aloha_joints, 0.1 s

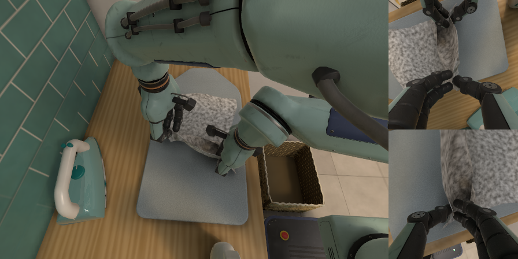R joints -75 83 -10 39 -21 76 71, 322 525 60, 13 20 -97, 93 -36 5, 0, tips 0 -12 178, 15 9 179, -15 10 178. L joints 41 12 -10 91 -33 73 -83, 368 680 145, -1 0 -100, -96 28 1, 0, tips 0 11 174, 15 -10 176, -15 -11 177. Torso joints 530. Camera 97 571 604, 51 7 -86, 6 -100 -5
[0.713, 0.214, -0.178, 1.593, -0.567, 1.271, -1.446, 0.00, 0.000, 0.011, 0.174, 0.015, -0.010, 0.176, -0.015, -0.011, 0.177, -1.305, 1.452, -0.168, 0.675, -0.370, 1.326, 1.247, 0.00, 0.000, -0.012, 0.178, 0.015, 0.009, 0.179, -0.015, 0.010, 0.178, 0.530]

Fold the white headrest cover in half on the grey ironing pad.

[0.699, 0.235, -0.182, 1.559, -0.583, 1.295, -1.405, 0.00, 0.000, -0.005, 0.166, 0.015, 0.001, 0.171, -0.015, 0.003, 0.171, -1.298, 1.410, -0.161, 0.711, -0.366, 1.302, 1.230, 0.00, 0.000, 0.014, 0.164, 0.015, -0.011, 0.169, -0.015, -0.009, 0.169, 0.530]
